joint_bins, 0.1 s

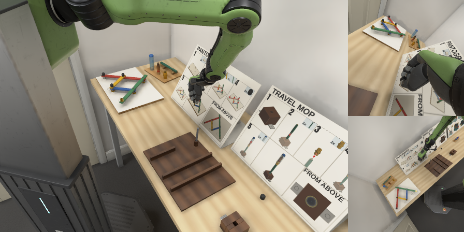R joints -56 96 105 5 67, 346 -391 158, 0 0 -100, 82 57 0, 7, tips 15 34 124, 23 57 126, 6 56 125, -10 43 55. Torso joints 831. Base. Camera -484 -503 755, 75 18 -64, 24 -97 0

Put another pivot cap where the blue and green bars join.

128 128 128 128 128 0 128 128 128 128 128 128 128 128 128 128 128 128 128 128 128 140
